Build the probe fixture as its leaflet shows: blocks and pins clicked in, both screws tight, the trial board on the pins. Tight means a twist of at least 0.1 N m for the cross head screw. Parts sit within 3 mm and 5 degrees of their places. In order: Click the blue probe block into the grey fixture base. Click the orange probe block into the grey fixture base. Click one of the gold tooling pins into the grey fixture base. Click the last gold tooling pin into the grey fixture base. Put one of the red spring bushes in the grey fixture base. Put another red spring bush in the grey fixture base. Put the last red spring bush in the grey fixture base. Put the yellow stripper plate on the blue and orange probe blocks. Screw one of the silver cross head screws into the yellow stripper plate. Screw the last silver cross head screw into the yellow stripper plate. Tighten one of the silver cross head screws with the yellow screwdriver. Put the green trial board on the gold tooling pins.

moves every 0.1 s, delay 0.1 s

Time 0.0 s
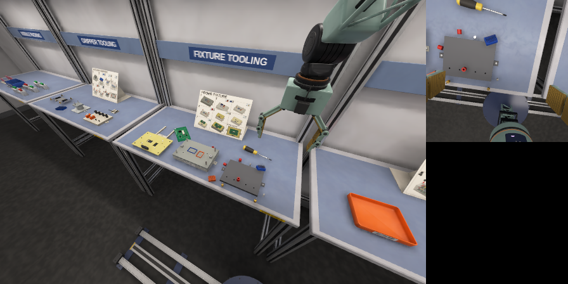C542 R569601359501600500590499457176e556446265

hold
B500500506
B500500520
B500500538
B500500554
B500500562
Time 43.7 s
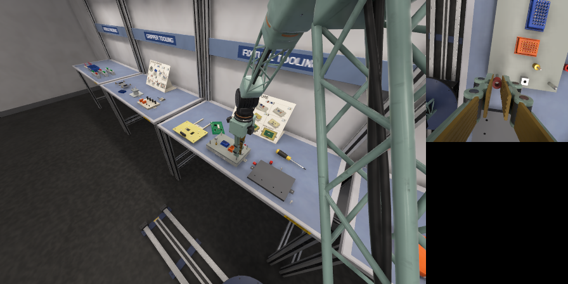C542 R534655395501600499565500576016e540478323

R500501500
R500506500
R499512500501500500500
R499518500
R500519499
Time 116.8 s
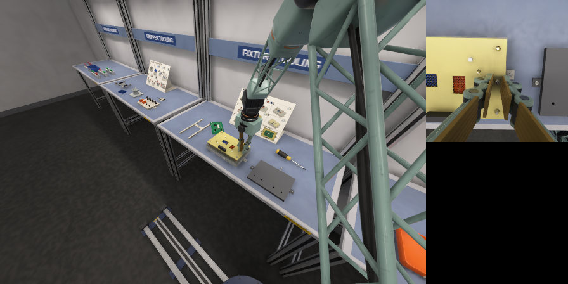C542 R543661407500600500572500431017e546485332

R500500500500458500500
R500500500500458500500
R500500500500458500500
R500500500500459500500
R500500500500459500500
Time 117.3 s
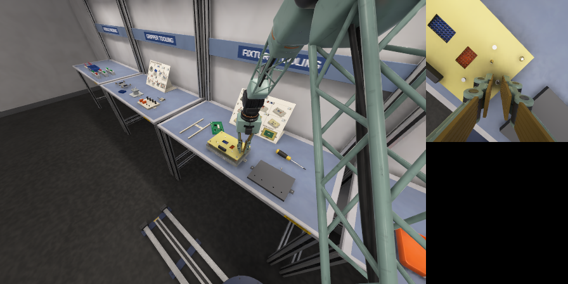C542 R543661406500600500600500499017e546485332

R500500500500459500500
R500500500500458500500
R500500500500458500500
R500500500500458500500
R500500500500459500500
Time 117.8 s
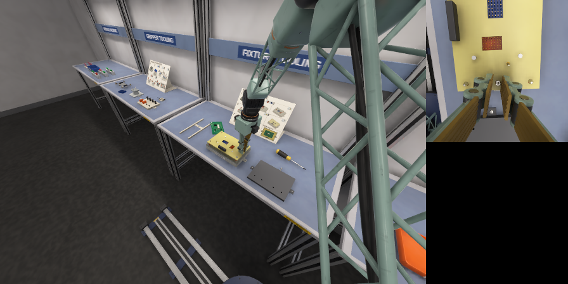C542 R543661406500600500573500568017e546485332

R500500500500459500500
R500500500500459500500
R500500500500458500500
R501500500500458500500
R501501500500458500500
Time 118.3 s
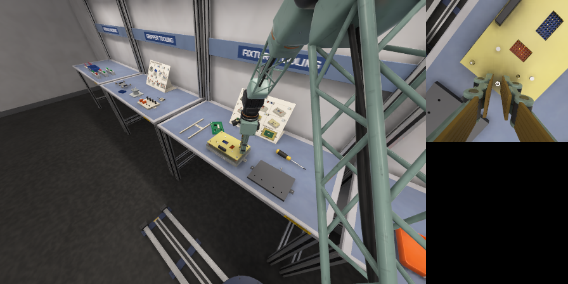C542 R543661406500600500506500600017e546485332

R500501500500459500500
R499500500500459500500
R499500500500459500500
R500500500500458500500
R500500500500458500500
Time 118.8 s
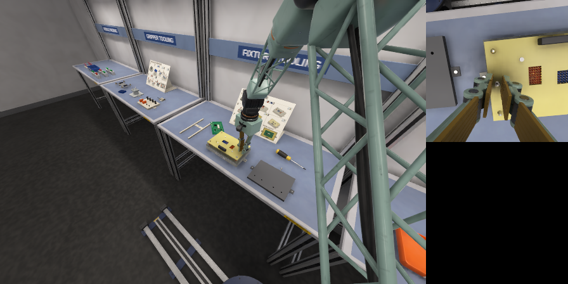C542 R543661406500600500436500577017e546485332

R500500500500459500500
R500500500500459500500
R500500500500462500483
R500500500500477500500
R500500500500492500500
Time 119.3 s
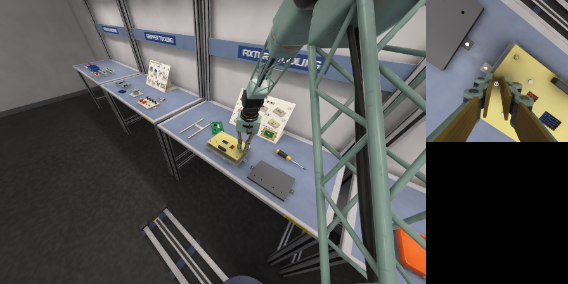C542 R543661407500600500401500517016e546485332

hold
hold
hold
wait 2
R500500500500517501500
R499500500500534500500
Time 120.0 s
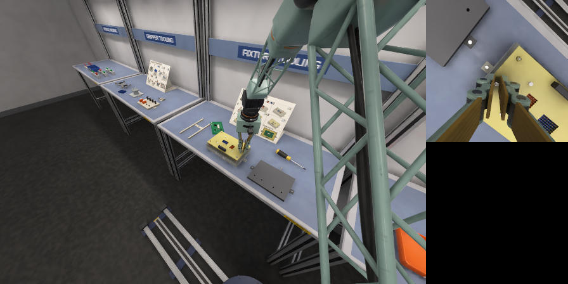C542 R544661406500600500401500514009e546485332

R499500500500542500500
R499500500500542500500
R500500500500542501500
R500500500500542500500
R500500500500541500500
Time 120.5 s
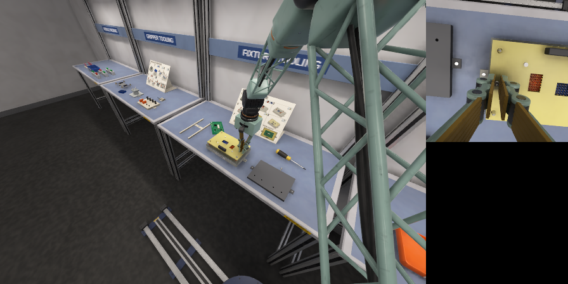C542 R543661406499600500433500574009e546485332

R500500499500541500500
R500500499500542500500
R500500499500542500500
R500500499500541500500
R500500499500541500500
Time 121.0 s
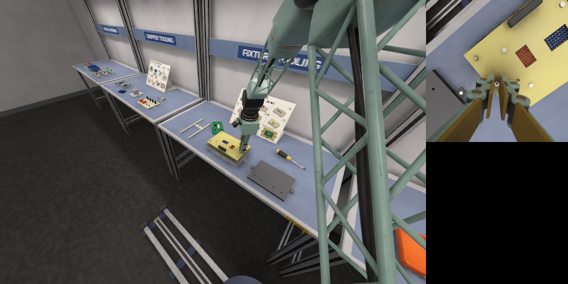C542 R543661406500600501502499600009e546485332

R500500498500542500500
R500500498500542500500
R500500498499541500500
R500500498499541500500
R500500498499542500500
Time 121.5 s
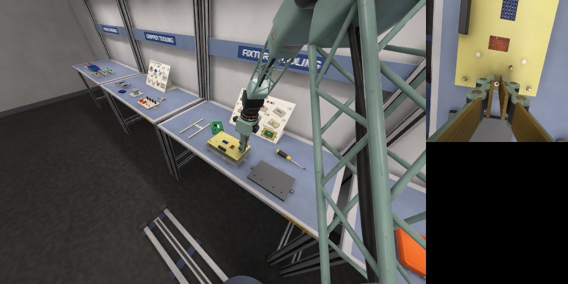C542 R543661407500600501570499572009e546485332

R500500498500542501500
R500500498500542501500
R500500497499541500500
R499500497499541500500
R499500497499542500500
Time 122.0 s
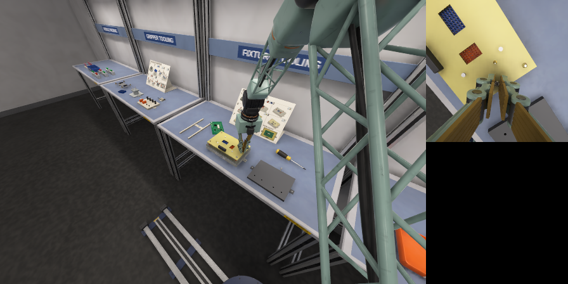C542 R543661407501600501600499504009e546485332

R499500497499542501500
R499500497499541501500
R499500497499541501500
R498500497500542500500
R498500498499542500500
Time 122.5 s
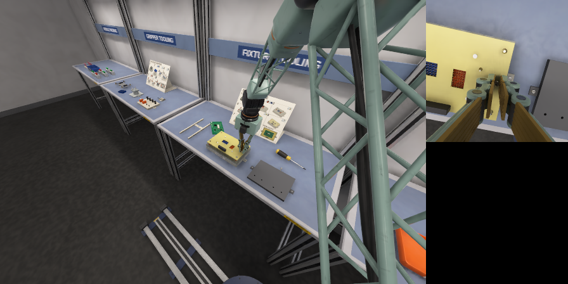C542 R543661407501600500575500434009e546485332

R498500498499541501500
R498500498499541502500
R498500498500541501500
R498500498500542500500
R498500498500542500500
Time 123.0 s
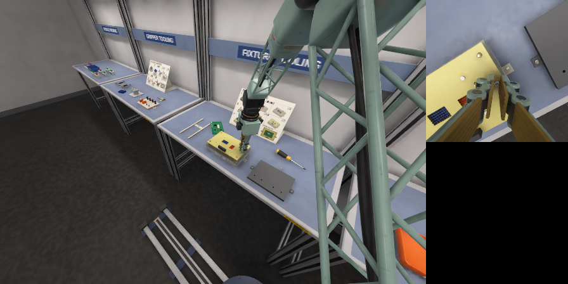C542 R544661407501600500510500401009e546485332

R498500499500542501500
R498500499500541501500
R498500499500541501500
R498500499500541501500
R498500500500542501500
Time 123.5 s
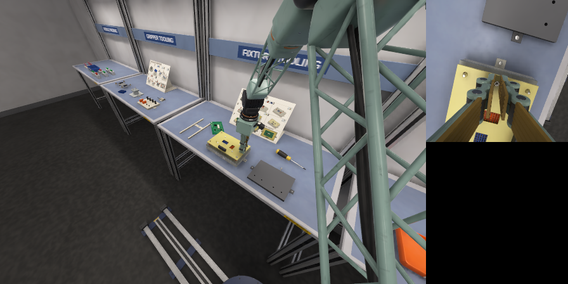C542 R544661407501600499439500421009e546485332

R498500500500542501500
R499500500500539501515
R499500500500524501508
R499500500500509501500
hold
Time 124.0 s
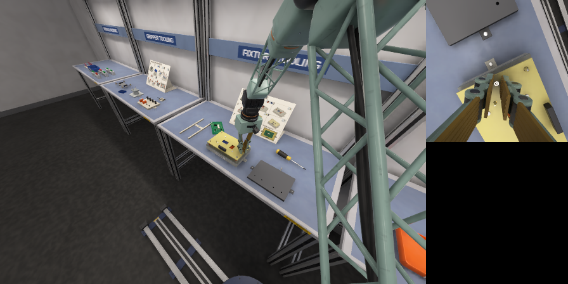C542 R544661407500600499403500476020e546485332

hold
hold
R500500500500497500500
R500500500500483500500
R500501500500467500500
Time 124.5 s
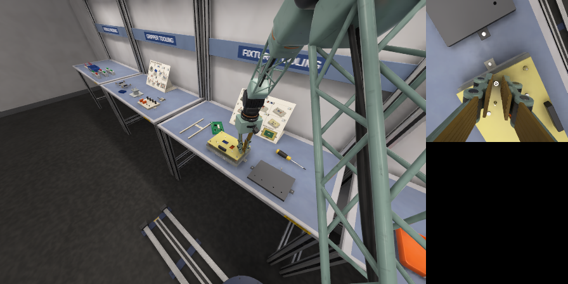C542 R544661407499600499403499476017e546485332

R500500500500458500500
R500500500500456500500
R500500500500456500500
R500501500500457500500
R500501500500457500500
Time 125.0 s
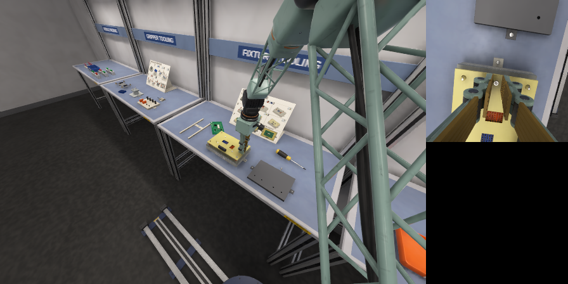C542 R543661407500600499442499419017e546485332

R500501500500457500500
R499501500500457500500
R499500500500458500500
R500500500500458500500
R500500500500458500500
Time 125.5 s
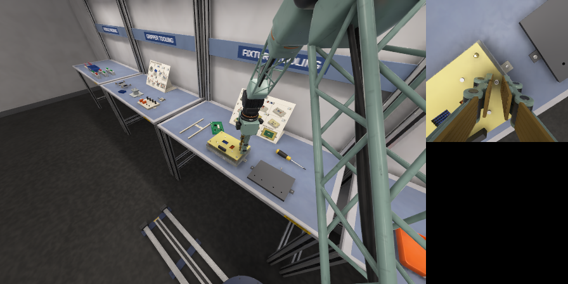C542 R543661407500600499515499401017e546485332

R500500500500458500500
R500500500500458500500
R500501500500457500500
R500501500500457500500
R500501500500457500500
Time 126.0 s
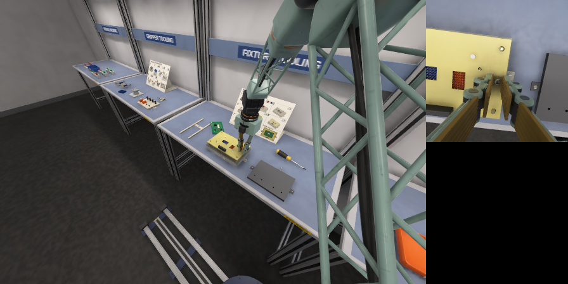C542 R543661407501600500580500440017e546485332

R501501500500457500500
R500500500500466500483
R500500500500483500500
hold
hold
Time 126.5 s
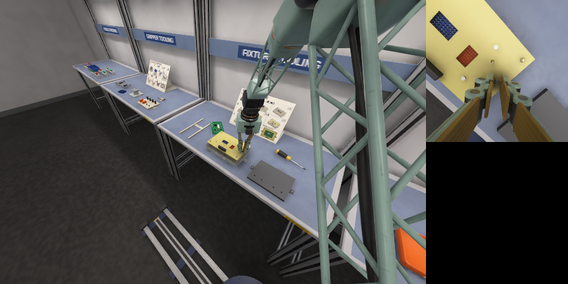C542 R543661406501600500600499498010e546485332

hold
hold
R499500500
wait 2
R499500500500517500500
R499500500500535500500
R499500500500544500500
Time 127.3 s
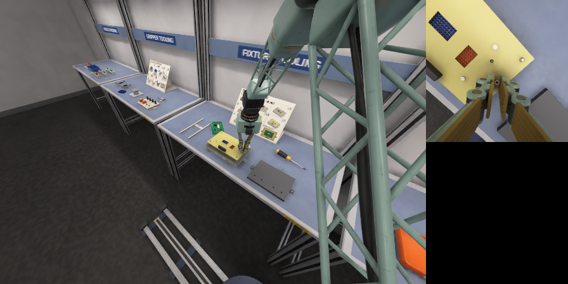C542 R543661406501600500599499490009e546485332

R499500500500544500500
R500500500500543500500
R500500500500542500500
R500500500500542500500
R500500500500543500500
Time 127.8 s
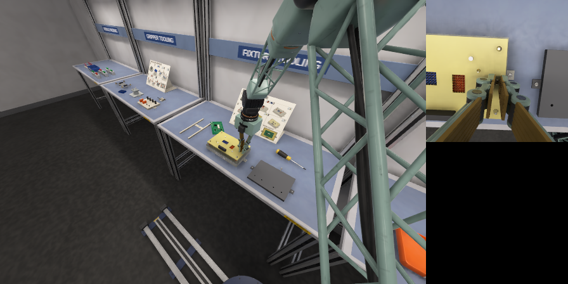C542 R543661407501600500564499423009e546485332

R501500500500543500500
R501500500500543500500
R501500499500543500500
R501500499500543500500
R501500499500543500500
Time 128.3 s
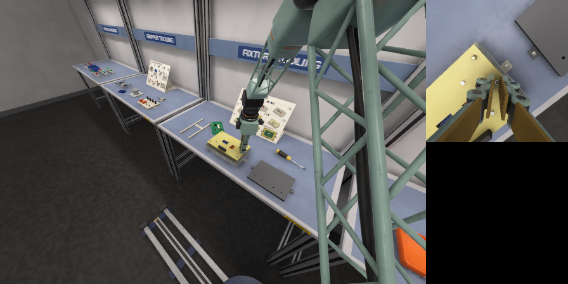C542 R543661407500600499491499400009e546485332

R501500499500543500500
R501500499500543500500
R501500499500543500500
R500500499500543500500
R500500499500544500500
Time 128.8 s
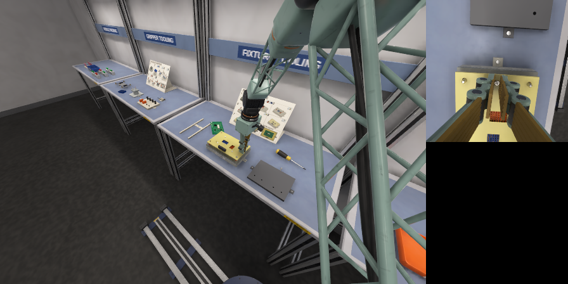C542 R544661407499600500424499435009e546485332

R500500499499535500500
R500500500499518500500
hold
hold
hold
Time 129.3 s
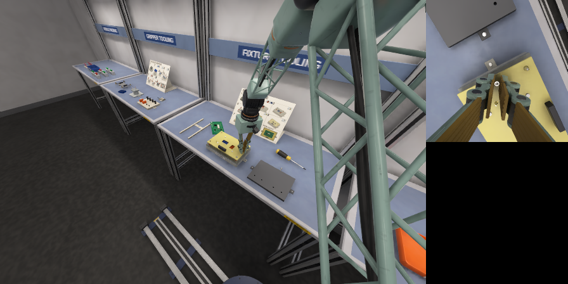C542 R544661407500600499403499477010e546485332

R500500500500500500514
R500500500500500500508
hold
hold
R501495500
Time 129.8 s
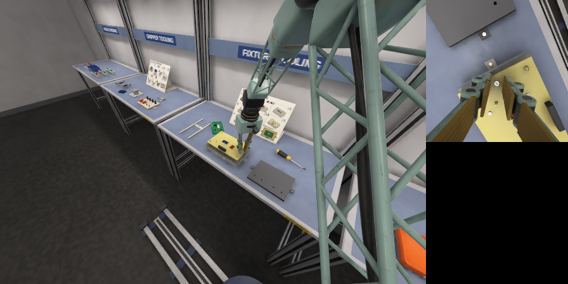C542 R544661407500600499403499477019e546485332

R503484499
R507478497500497500500
R511481495500493500500
R513490495500485500500
R512496495500475500500
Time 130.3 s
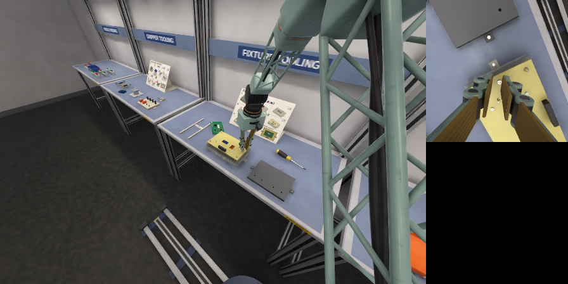C542 R546654406500600500404500473018e548481327

R513499494499468500509
R517501493499465500500
R521502493500465500500
R523501492500465500500
R523502492500465499500
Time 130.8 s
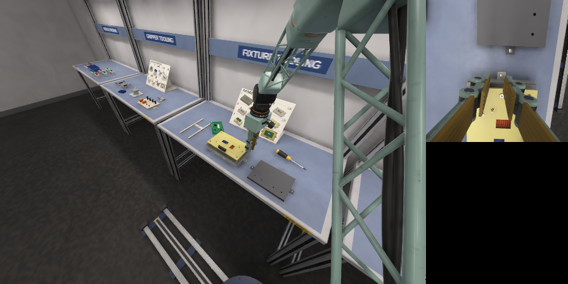C542 R554653402499600500432499427027e553479325

R523502491500465499500
R523502491500465499500
R524502491500465499500
R522502491499465499500
R522501491499465499500
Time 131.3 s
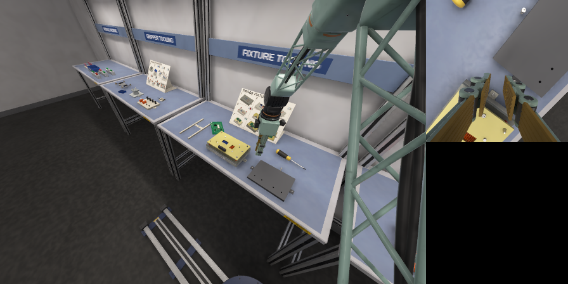C542 R566654398500600500489500401027e560478323

R522502492500465500500
R522502491500466500500
R523502491500465499500
R522501491500465499500
R523502491499465499500
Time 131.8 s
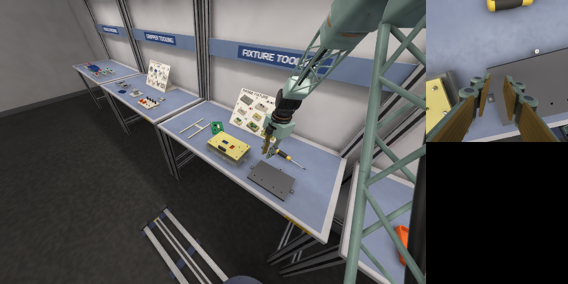C542 R578655393500600500550500414027e567477322

R523502492499465499500
R523502492500465499500
R522502491500466499500
R522501490500465499500
R522502491500465499500
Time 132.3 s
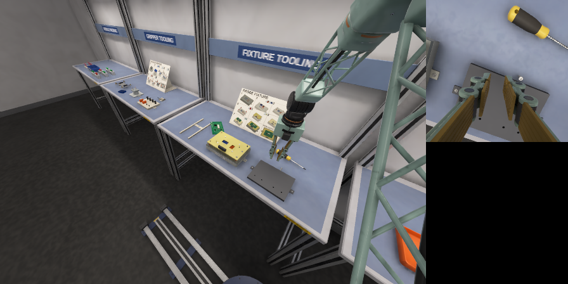C542 R589656389500600500592500460027e574477320

R522502491500465499500
R522502491499466499500
R517502493499474499500
R509501497500487500500
R502500499
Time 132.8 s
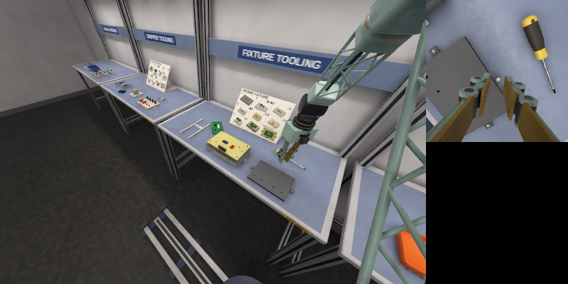C542 R600657384500600500598500518027e580477318

hold
hold
R501511498
R501522496
R501531496
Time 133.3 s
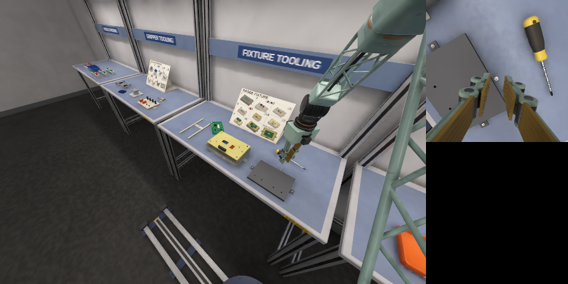C542 R601658384500600501598500521027e581478319

R501529496500500499500
R501524498500500499500
R500517499
R500509500
hold
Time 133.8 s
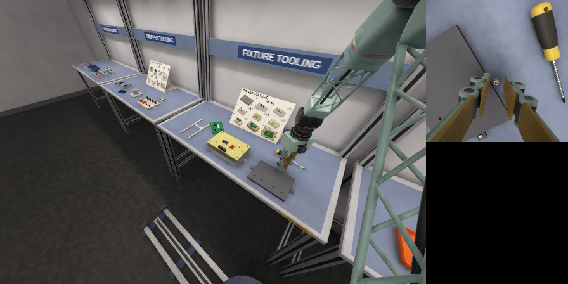C542 R601672382501600500598500521027e584485326

hold
R500499500500500500473
R500500500
hold
hold
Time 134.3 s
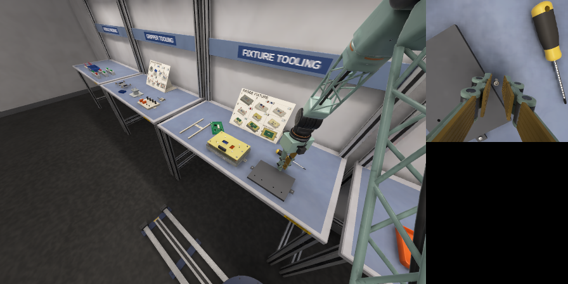C542 R601672382501600500598499521016e584485327

hold
hold
hold
hold
R498488501
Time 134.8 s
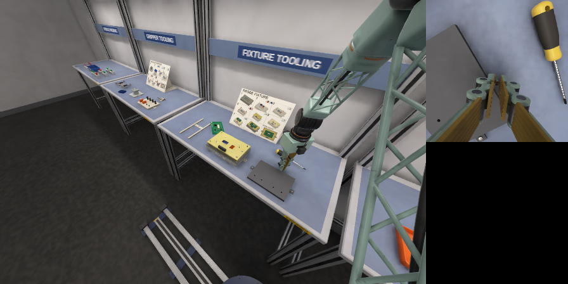C542 R601672382501600500598499521009e584485327

R495477503
R490473506500496500500
R485481510500491500500
R479488513499481500500
R474490516499473500500
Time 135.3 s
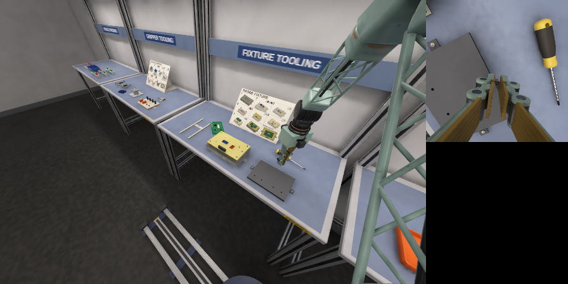C542 R597663385501600500595499530009e580480322

R466491521500467500500
R459491525500464501500
R455490527500463501500
R455490527500463501500
R456490526501463502500
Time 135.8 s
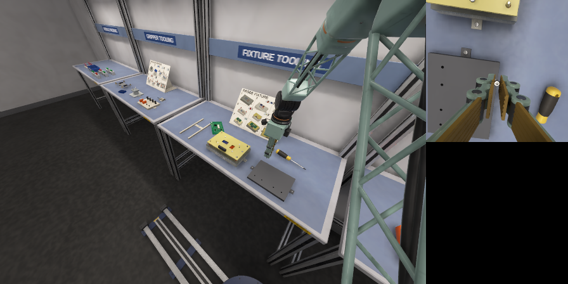C542 R577658397502600499560500580009e567480325

R456489526501463502500
R456489526501463502500
R456488526500463502500
R456489526501463501500
R456490527501463501500
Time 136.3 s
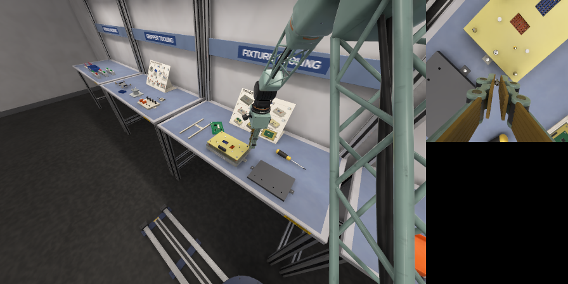C542 R555652410501600500497500600009e553482329

R455491526501463501500
R456490526500463502500
R456490525500463502500
R456490526501463502500
R456490526501463502500
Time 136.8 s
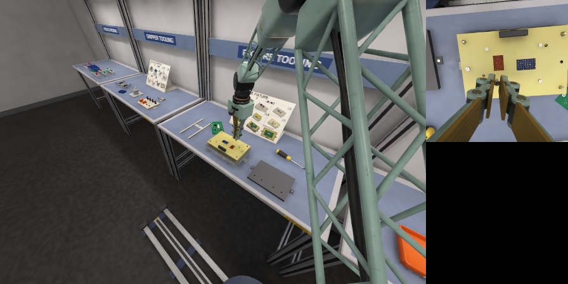C542 R532646423501600499435501576009e540487333

R457489526501464501500
R460490524501464501500
R464493522501465501500
R473497517501467501500
R479502513501470501500
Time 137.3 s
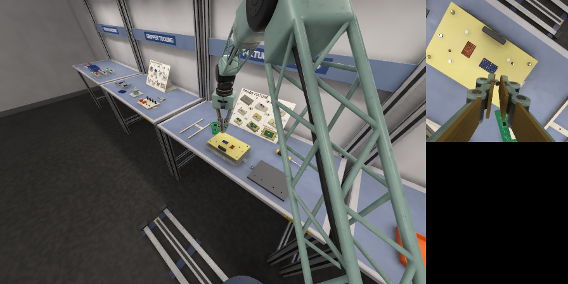C542 R511641436501600499402501521009e529493338

R481513511501481502500
R481522512
R486531509
R493530505
R498519501
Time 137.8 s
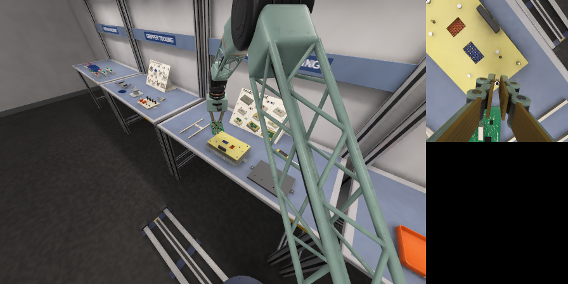C542 R503651441500600498400500499009e523502344

hold
hold
hold
R500504503
R500507506
